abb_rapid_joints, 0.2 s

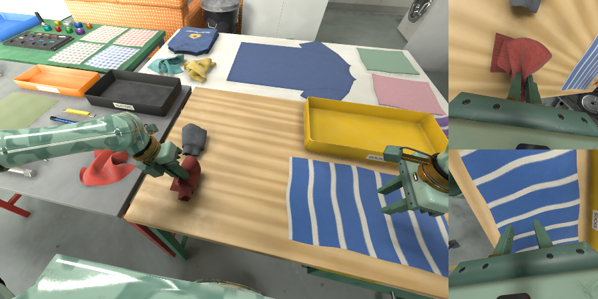R joints 72 76 -79 123 108 -94 -8, 377 -334 972, 5 7 -100, 99 -12 4, 40. L joints 59 62 -78 118 99 -65 75, 385 182 917, 6 -48 -87, 10 -87 49, 10. Torso joints 374. Base. Head 10 52. Camera 127 13 1404, 61 11 -79, 17 -99 0
T_ROB_R: MoveAbsJ [71.7,76.1,-78.6,122.9,107.8,-93.7,-8.1], vmax, fine, tool0;
T_ROB_R: g_MoveTo 40.0;
T_ROB_L: MoveAbsJ [59.4,62.0,-77.8,118.4,99.0,-64.6,74.9], vmax, fine, tool0;
T_ROB_L: g_MoveTo 9.9;
Set_torso [374.5];
Set_base [0.0,0.0,0.0];
Set_head [9.9,52.0];

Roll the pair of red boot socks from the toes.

T_ROB_R: MoveAbsJ [71.7,76.1,-78.6,122.9,107.8,-93.8,-8.0], vmax, fine, tool0;
T_ROB_L: MoveAbsJ [55.1,65.4,-75.8,117.2,101.7,-56.6,65.5], vmax, fine, tool0;
T_ROB_L: g_MoveTo 5.6;
Set_base [-0.1,0.0,0.0];
